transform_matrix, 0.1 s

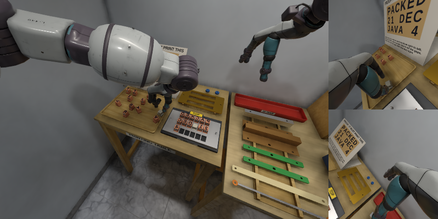R 685 -369 253, 0 0 -100, 100 0 0, 119, tips 21 -14 152, 30 130 154, 6 130 154. L 677 -5 64, 0 0 -100, -61 -79 0, 14, tips 21 -33 153, 23 -82 155, 9 -54 93. Base. Head -3 46. Camera 243 -4 490, 70 -3 -72, -5 -100 0
right matrix: 0.000 1.000 -0.003 0.685 1.000 0.000 0.000 -0.369 0.000 -0.003 -1.000 0.253; gripper: 0.119; thumb: 0.021 -0.014 0.152; index: 0.030 0.130 0.154; middle: 0.006 0.130 0.154
left matrix: 0.791 -0.612 -0.004 0.677 -0.612 -0.791 -0.001 -0.005 -0.002 0.004 -1.000 0.064; gripper: 0.014; thumb: 0.021 -0.033 0.153; index: 0.023 -0.082 0.155; middle: 0.009 -0.054 0.093
base: 0.000 0.000 0.000
head: -0.050 0.800

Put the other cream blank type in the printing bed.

right matrix: -0.001 1.000 -0.003 0.685 1.000 0.001 0.000 -0.369 0.000 -0.003 -1.000 0.254; thumb: 0.021 -0.013 0.152; middle: 0.006 0.130 0.155
left matrix: 0.790 -0.614 -0.003 0.677 -0.614 -0.790 -0.001 -0.005 -0.002 0.003 -1.000 0.062; thumb: 0.021 -0.034 0.153; index: 0.022 -0.082 0.155; middle: 0.009 -0.054 0.092
